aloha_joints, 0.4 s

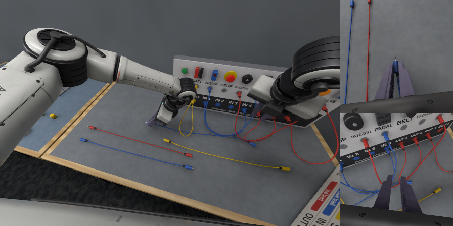R joints 129 50 -124 128 -100 82 -67, 445 -276 185, 38 -27 -88, -62 -79 -3, 20. L joints 97 3 -119 82 -91 94 -22, 472 128 48, 7 54 -84, 99 -14 -1, 12. Torso joints 382. Base. Head 6 50. Camera 147 7 507, 65 7 -76, 10 -99 0
[1.693, 0.060, -2.071, 1.429, -1.582, 1.644, -0.379, 0.09, 2.245, 0.875, -2.157, 2.239, -1.739, 1.437, -1.174, 0.15, 0.382, 0.000, 0.000, 0.000, 0.101, 0.864]

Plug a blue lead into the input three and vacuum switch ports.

[1.665, -0.033, -2.050, 1.387, -1.562, 1.667, -0.325, 0.00, 2.209, 0.929, -2.154, 2.140, -1.616, 1.464, -1.085, 0.15, 0.382, 0.000, 0.000, 0.000, 0.101, 0.864]
